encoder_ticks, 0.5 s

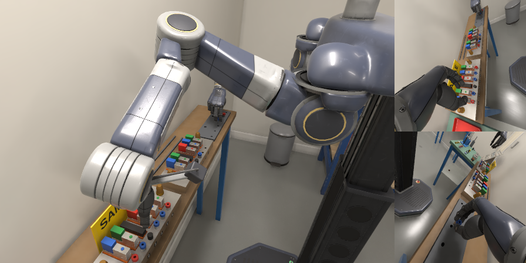R joints 72 53 -73 80 88 -98 -89, 412 -311 46, 0 1 -100, -7 100 1, 6, tips 16 35 123, 24 55 125, 6 58 125, -10 41 58, -22 41 52. L joints 5 108 107 97 -90 -105 -152, 368 394 180, 0 0 -100, -57 82 0, 27, tips 15 -26 124, 24 -67 125, 6 -67 125, -10 -40 66, -21 -39 59. Torso joints 679. Base. Camera 156 661 581, 30 -80 -52, -93 -36 2
2863,2649,1221,2963,3046,930,1040,6,16,35,123,24,55,125,6,58,125,-10,41,58,-22,41,52,2108,3278,3265,3148,1028,855,319,27,15,-26,124,24,-67,125,6,-67,125,-10,-40,66,-21,-39,59,679,0,0,2048

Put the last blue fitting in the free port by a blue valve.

2812,2588,1176,3149,2999,992,1254,0,16,47,120,22,49,123,6,51,122,-10,43,56,-21,42,52,2108,3278,3265,3147,1028,856,320,27,15,-26,124,24,-67,125,6,-68,125,-10,-40,65,-21,-39,59,679,0,0,2048
